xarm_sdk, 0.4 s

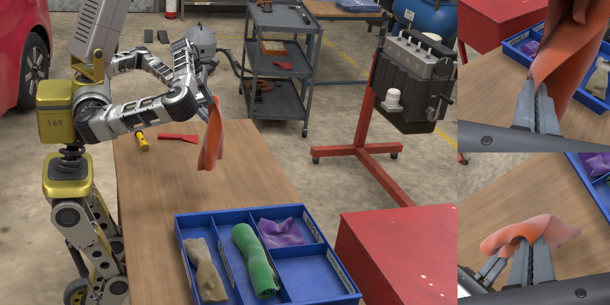R 444 -72 391, 50 -3 -87, -26 -96 -12, 2. L 465 15 269, 46 -80 -39, -86 -50 0, 2. Base. Camera 67 -1705 1130, 24 84 -49, 97 -23 7
right.set_servo_cartesian([444.1, -72.2, 390.7, -172.3, -29.2, -18.9])
right.set_gripper_position(19)
left.set_servo_cartesian([464.9, 14.9, 268.9, 179.8, -67.3, -59.6])
left.set_gripper_position(14)
base.move(0.0, 0.0, 0.0)

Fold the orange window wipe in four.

right.set_servo_cartesian([441.8, -71.5, 386.3, -165.4, -24.9, -31.4])
right.set_gripper_position(16)
left.set_servo_cartesian([458.3, 35.2, 285.5, 180.4, -60.6, -62.7])
left.set_gripper_position(15)
base.move(-0.2, 0.0, 0.0)
